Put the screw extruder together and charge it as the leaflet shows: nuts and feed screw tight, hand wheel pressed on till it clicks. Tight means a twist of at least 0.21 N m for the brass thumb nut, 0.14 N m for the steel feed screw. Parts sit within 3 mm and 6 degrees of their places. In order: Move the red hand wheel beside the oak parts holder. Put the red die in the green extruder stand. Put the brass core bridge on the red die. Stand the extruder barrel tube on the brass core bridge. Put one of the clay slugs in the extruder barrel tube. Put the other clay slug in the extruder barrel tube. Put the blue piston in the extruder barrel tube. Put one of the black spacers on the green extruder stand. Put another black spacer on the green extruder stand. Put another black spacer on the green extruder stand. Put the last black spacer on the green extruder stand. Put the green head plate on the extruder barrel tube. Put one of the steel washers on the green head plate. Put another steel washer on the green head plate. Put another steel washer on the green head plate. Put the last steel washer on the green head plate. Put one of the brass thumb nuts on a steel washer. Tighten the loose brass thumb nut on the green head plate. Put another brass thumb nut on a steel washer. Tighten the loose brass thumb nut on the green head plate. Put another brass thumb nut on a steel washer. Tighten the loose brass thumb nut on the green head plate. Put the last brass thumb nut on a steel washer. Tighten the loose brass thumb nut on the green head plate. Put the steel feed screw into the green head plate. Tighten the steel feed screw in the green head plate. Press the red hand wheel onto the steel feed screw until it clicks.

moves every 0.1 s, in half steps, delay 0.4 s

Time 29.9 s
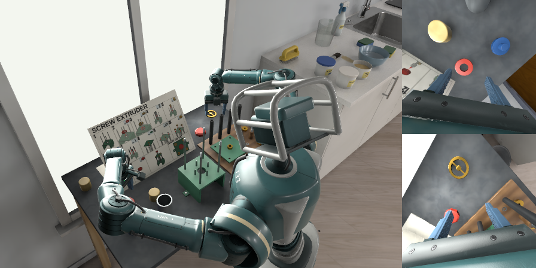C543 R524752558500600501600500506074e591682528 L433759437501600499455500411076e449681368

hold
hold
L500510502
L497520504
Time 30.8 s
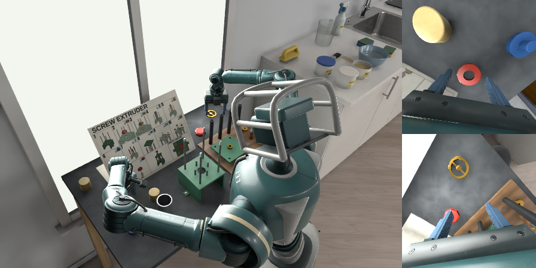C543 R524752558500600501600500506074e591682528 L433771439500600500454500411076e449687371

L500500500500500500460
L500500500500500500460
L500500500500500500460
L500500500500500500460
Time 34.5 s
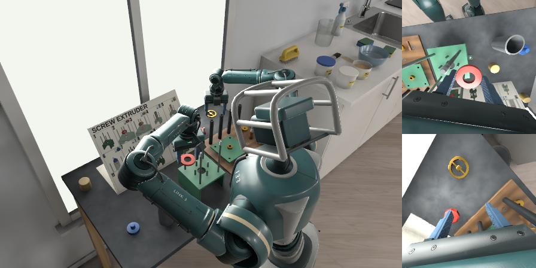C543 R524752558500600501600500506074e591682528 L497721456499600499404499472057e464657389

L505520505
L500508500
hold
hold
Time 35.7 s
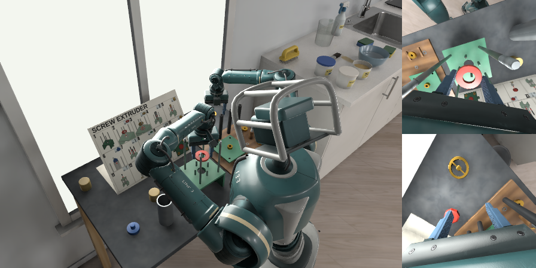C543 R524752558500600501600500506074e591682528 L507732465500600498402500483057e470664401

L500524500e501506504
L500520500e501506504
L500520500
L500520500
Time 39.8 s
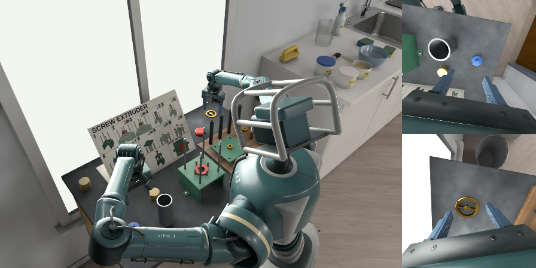C543 R522767582500600500588500453076e568691527 L448731413500600500420500441066e451667338

L472568475e499518494
L489558490e495520503
L498538500e495516505
hold
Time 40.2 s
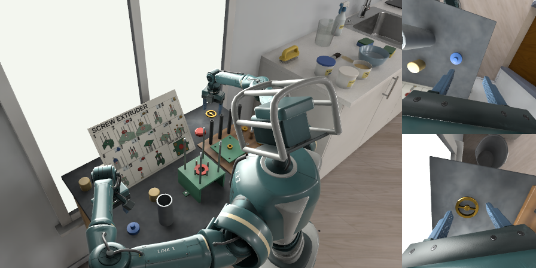C543 R522767582500600500588500453076e568691527 L432740399500600500427500432066e452674327

hold
hold
hold
R496508501500490500500 L500500500500498500500
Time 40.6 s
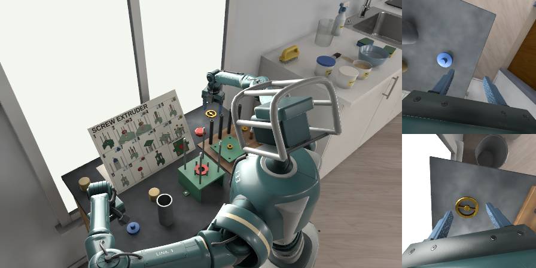C543 R522767582500600500588500453076e568691527 L428752396500600500428500430066e452678327

R490516500500480500500
R492520499500482498500 L500500500500500500500
R496520499
R498514500500498500500
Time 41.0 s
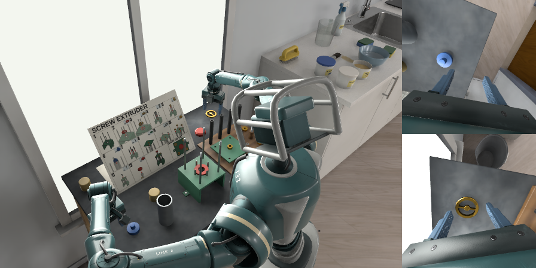C543 R521768582500600500590500456076e568692527 L428752396500600500429500430066e452678327

hold
hold
R502500500500500500460
R502500500500500500460
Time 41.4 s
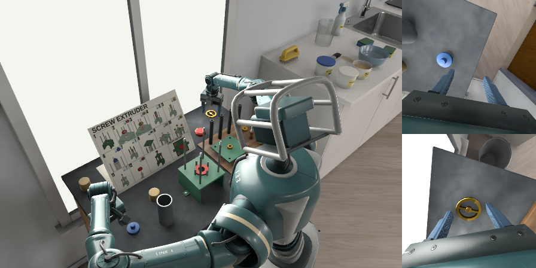C543 R520772582500600500593500463076e565695526 L428752396500600500429500430066e452679327

R500500500500500500460
R500500500500500500460
R500500500500500500460
R500500500500500500490
R500496500500500500490
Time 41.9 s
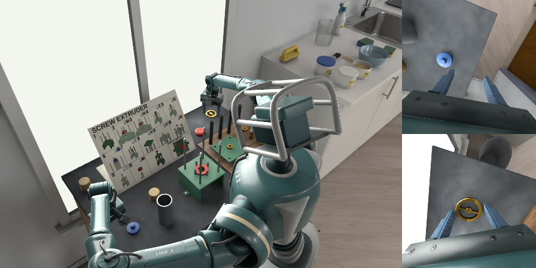C543 R520772582500600500593500463063e565695526 L428752396500600500429500430066e452678327

R500476500500500500490
R500450500
R500428500
R500420500e512454502
R500428500e510460500
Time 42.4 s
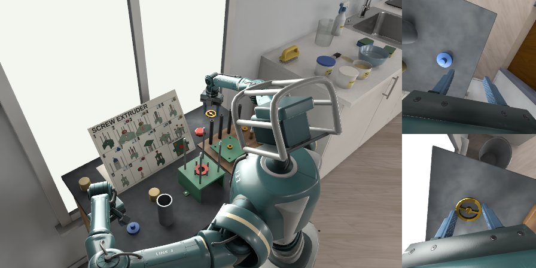C543 R520771582500600500593500464057e566694527 L428752396500600500429500430066e452679327

R500444500
R500470500 L500500500
hold
hold
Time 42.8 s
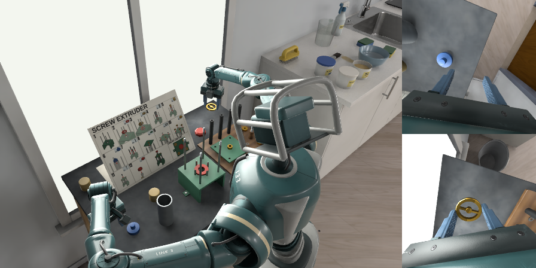C543 R520756582500600500593500464057e569685527 L428752396500600500429500430066e452679327

hold
R500474500
R500446500
R501422496500498500500
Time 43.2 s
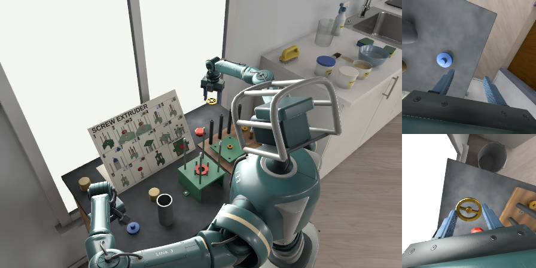C543 R520751582500600500593500464057e570684527 L428752396500600500429500430066e452679327

R500408488500494500500
R495408467500486500500
R493418444500478500500e539456496
R492434424498474500500
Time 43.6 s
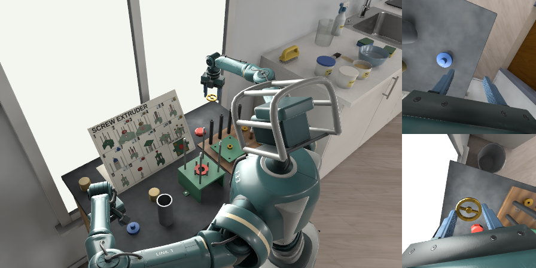C543 R520741582500600500593500464057e571680527 L428752396500600500429500430066e452679327

R490450409498470500500
R489464403498466500500
R489470401498464500500
R489474403498464500500e525488496
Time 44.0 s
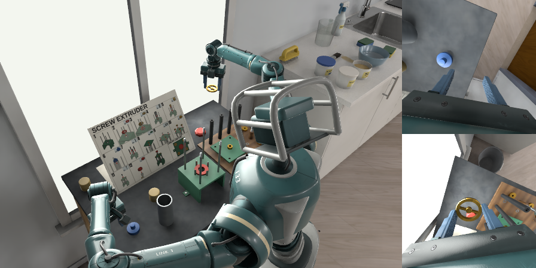C543 R519723571500600500598500478057e579671526 L428752396500600500429500430066e452679327

R489478405498464500500e519488495
R488480407498464500500e511490496
R488482409498464500500
R488482411498464500500
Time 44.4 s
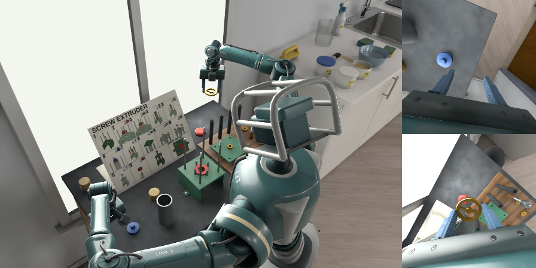C543 R517715550500600500600500505057e587669525 L428752396500600500429500430066e452679327

R489480413498462500500
R489480413498462500500
R489480413498464500500e485478494
R489480413500464500500
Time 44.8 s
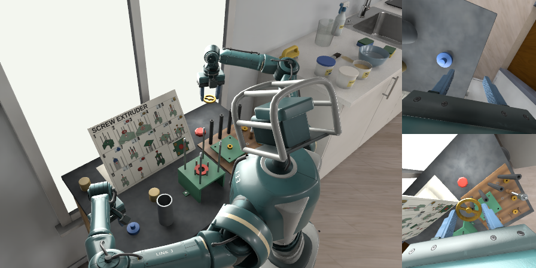C543 R514711530500600500595500531057e588667525 L428752396500600500429500430066e452679327

R490480411500464500500
R490480409498464500500
R490480407498464500500
R489480403498464500500e460466484
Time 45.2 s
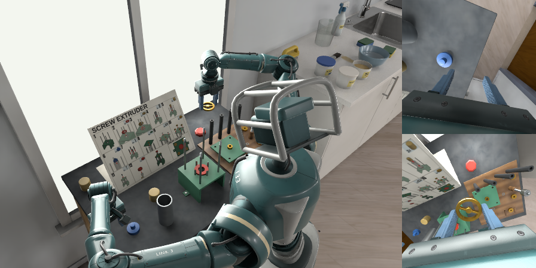C543 R512707512500600500582500557057e585663523 L428752396500600500429500430066e452679327

R487482401500464498500e455462479
R488488397500466500500e449466476
R488502399498470500500e447472477
R489532413498472500500e448484482
